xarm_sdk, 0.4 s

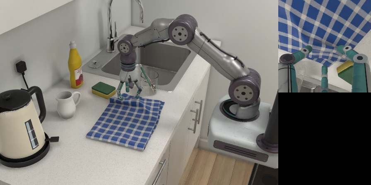R 507 18 56, -1 0 -100, 100 5 -1, 60, tips 0 -37 123, 32 18 123, -32 19 123. Camera 38 1003 781, 33 -77 -55, -92 -40 1
arm.set_servo_cartesian([506.5, 18.1, 56.4, -179.2, 0.1, 92.8])
arm.set_gripper_position(429)
arm.move_thumb(0.0, -36.6, 123.4)
arm.move_index(31.7, 18.3, 123.2)
arm.move_middle(-32.3, 18.6, 123.4)

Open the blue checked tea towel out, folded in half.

arm.set_servo_cartesian([507.4, 23.3, 41.2, -179.3, 0.3, 72.7])
arm.set_gripper_position(430)
arm.move_thumb(0.0, -36.9, 123.4)
arm.move_index(31.7, 18.7, 123.2)
arm.move_middle(-31.9, 18.6, 123.3)
